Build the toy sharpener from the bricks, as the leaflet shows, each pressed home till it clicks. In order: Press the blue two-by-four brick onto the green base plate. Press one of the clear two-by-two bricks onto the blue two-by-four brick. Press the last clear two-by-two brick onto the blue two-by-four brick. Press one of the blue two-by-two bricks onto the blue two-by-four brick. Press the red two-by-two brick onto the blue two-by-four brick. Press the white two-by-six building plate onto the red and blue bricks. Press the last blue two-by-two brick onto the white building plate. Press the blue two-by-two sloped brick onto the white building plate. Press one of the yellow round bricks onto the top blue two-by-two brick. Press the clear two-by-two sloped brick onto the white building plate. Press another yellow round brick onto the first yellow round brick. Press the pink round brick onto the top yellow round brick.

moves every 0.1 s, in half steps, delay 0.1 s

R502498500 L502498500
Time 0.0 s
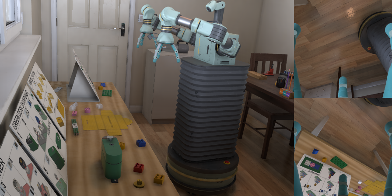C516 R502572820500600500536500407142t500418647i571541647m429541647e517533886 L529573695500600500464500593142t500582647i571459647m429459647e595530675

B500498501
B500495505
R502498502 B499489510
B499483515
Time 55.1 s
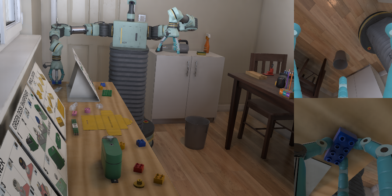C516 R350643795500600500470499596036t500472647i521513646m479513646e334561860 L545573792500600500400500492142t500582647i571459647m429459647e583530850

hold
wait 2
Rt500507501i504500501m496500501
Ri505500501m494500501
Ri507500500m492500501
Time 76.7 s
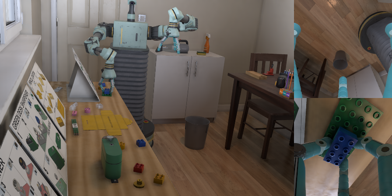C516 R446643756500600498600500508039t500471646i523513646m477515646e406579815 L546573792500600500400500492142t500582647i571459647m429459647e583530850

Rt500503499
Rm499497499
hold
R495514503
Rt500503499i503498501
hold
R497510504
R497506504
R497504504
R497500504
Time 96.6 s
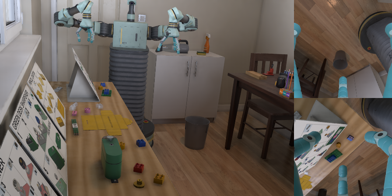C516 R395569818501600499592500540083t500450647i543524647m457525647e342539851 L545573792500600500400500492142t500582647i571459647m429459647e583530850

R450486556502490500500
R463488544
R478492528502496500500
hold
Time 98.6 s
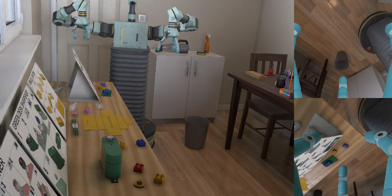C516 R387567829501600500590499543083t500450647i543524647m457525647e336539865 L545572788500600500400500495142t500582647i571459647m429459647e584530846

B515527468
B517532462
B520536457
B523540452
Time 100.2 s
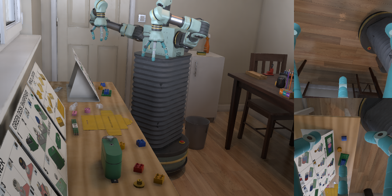C516 R419567838501600500597499474083t500450647i543524647m457525647e401539899 L514573705500600500420500561142t500582647i571459647m429459647e582530727

B538564423
B538563424
B537562425
B535560428
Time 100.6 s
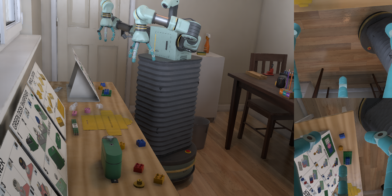C516 R430567835501600500588499453083t500450647i543524647m457525647e426539899 L492573685500600500436500577142t500582647i571459647m429459647e563530691

B534558430
B533556433
B531554436
B529551440
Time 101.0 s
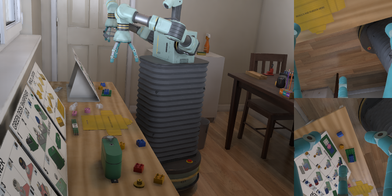C516 R439567831501600500577499436083t500450647i543524647m457525647e449539894 L468573671500600500454500589142t500582647i571459647m429459647e539530662

B527547444
B524543448
R501498504 B522539453
B520536458
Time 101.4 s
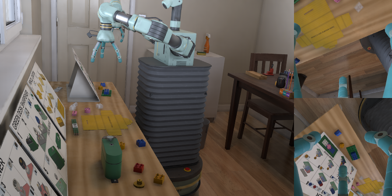C516 R446567826501600500565499424083t500450647i543524647m457525647e467539887 L448573664500600500469500595142t500582647i571459647m429459647e515530643

B517531463
B514526469
B511522475
B509517480
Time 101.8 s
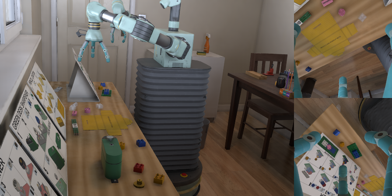C516 R449567823501600500557499418083t500450647i543524647m457525647e477539881 L435573661500600500479500598142t500582647i571459647m429459647e498530632

B506511486
B503506493
hold
hold
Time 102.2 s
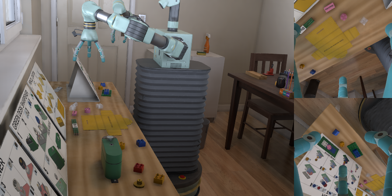C516 R450567822501600499554499416083t500450647i543524647m457525647e481539878 L430573661500600500483500598142t500582647i571459647m429459647e491530629

hold
hold
hold
hold
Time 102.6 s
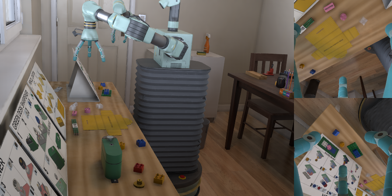C516 R451567823501600499554499416083t500450647i543524647m457525647e481539878 L430573661500600500482500598142t500582647i571459647m429459647e491530629

hold
hold
L504502501500496500500t500492500i493504500m507504500
L506506503500490500500t500488500i489506500m511506500
L509514506500482500500t500489500i490506500m510506500
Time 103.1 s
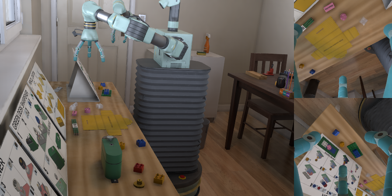C516 R451567822501600499554499416083t500450647i543524647m457525647e481539878 L430573661500600500481500598138t500577647i567462647m433462647e491530629

L511520508500474500500t500492500i491505500m509505500
L515524509500466500500t500494500i490506500m510506500
L518526510500462500500t500495500i490506500m510506500
L520530512500458500500t500494500i491505500m509505500
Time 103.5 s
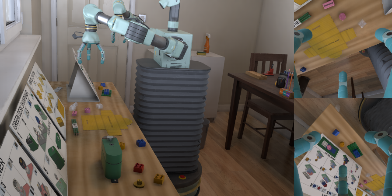C516 R450567822501600499554499416083t500450647i543524647m457525647e481539878 L432576662500600500466500594110t500565647i554469647m446469647e491533628

L520532512500458500500t500493500i490506500m510506500
L518534514500456500500t500492500i490506500m510506500
L518534514500456500500t500492500i496502500m504502500
L516534513500456500500t500491500i496502500m504502500
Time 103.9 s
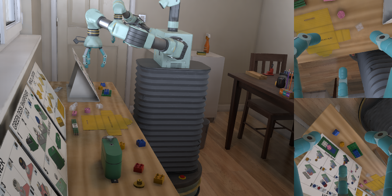C516 R451567822501600499554499416083t500450647i543524647m457525647e481539878 L435582665500600500444501583087t500557647i542476647m458476647e491537626

L516532513500458502500t500491500
L515532515502458502500t500501500i495503499m505503499
L515532515502458500500t500489498i481511495m519511495
L517534516500456500500t500495499i495503499m505503499
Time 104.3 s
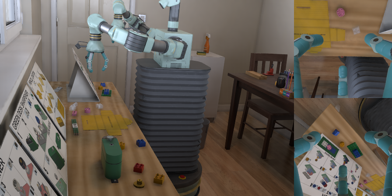C516 R450567822501600499554499416083t500450647i543524647m457525647e481539878 L437588667500600500425500567075t500550647i538478646m462478646e491543625

L519534516500456500500t500498500i506497501m494497501
L519534516500456500500i511494502m489494502
L517532516500458500500
L517534516500458500500
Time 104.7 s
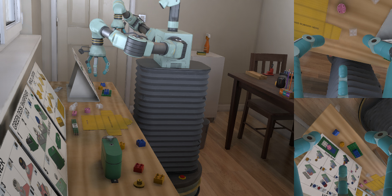C516 R450567822501600499554499416083t500450647i543524647m457525647e481539878 L440594670500600500411500545073t500546647i538478646m462478646e491548624

L517534516500458500500
L517534516500456500500e493542503
L516532513500456500500
L516532513500456500500
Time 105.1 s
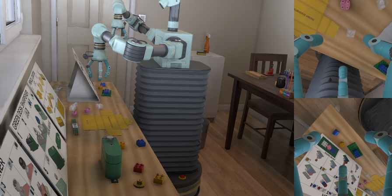C516 R450567822501600499554499416083t500450647i543524647m457525647e481539878 L442600673500600500402500522076t500546647i540477646m460477646e491554624

L516532513500458500500
L515536515500458500500
L515542515502458500500
L513550519500456500500
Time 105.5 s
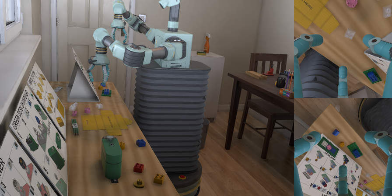C516 R451567822501600499554499416083t500450647i543524647m457525647e481539878 L444606675500600500400500497076t500546647i540477646m460477646e490560624

L510556522500456500500
L505562527500458500500
L504566529500458500500
L504566531500458500500
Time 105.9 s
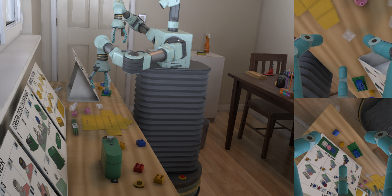C516 R450567822501600499554499416083t500450647i543524647m457525647e481539878 L445616679500600500404500472076t500546647i540477646m460477646e490569625

L504566531500458502500
L504562529500460502500
L506556524500466502500
L504544519502474500500
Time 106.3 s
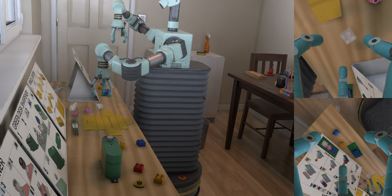C516 R450567822501600499554499416083t500450647i543524647m457525647e481539878 L446627684500600499413500450076t500546647i540477646m460477646e488578629

L503532515502480500500e498522510
L502518509
L503508505500494500500
hold
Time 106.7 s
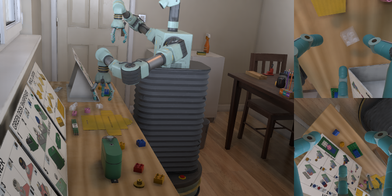C516 R450567822501600499554499416083t500450647i543524647m457525647e481539878 L446633687500600500420500441076t500546647i540477646m460477646e488583631

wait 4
L502496498
hold
hold
L502502498
L502508498
L503516496
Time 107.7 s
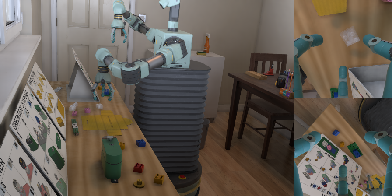C516 R450567823501600499554499416083t500450647i543524647m457525647e481539878 L446633687500600500420500440076t500546647i540477646m460477646e488583631

L501522496
L501528496
L499532496
L498532498
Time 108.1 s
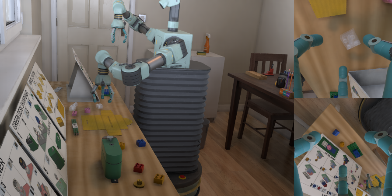C516 R450567823501600499554499416083t500450647i543524647m457525647e481539878 L446637686500600500420500440076t500546647i540477646m460477646e489585631

L498528498
L500522500
L500518500
hold
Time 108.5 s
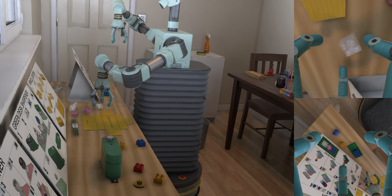C516 R450567822501600499554499416083t500450647i543524647m457525647e481539878 L445642686500600500420500440076t500546647i540477646m460477646e489588631

hold
hold
hold
L504500501500502500500
L504502503
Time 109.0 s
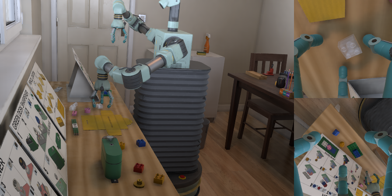C516 R450567823501600499554499416083t500450647i543524647m457525647e481539878 L445643686500600500420500440076t500546647i540477646m460477646e490589632

hold
L502500502
hold
hold
hold
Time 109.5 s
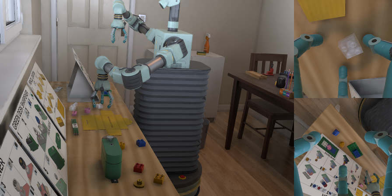C516 R450567823501600499554499416083t500450647i543524647m457525647e481539878 L445644687500600500419500441076t500546647i540477646m460477646e489589632

Lt500495500i488507501m512507501
Li492505504m508505504
Li492505503m508505503
Li491505502m509505502
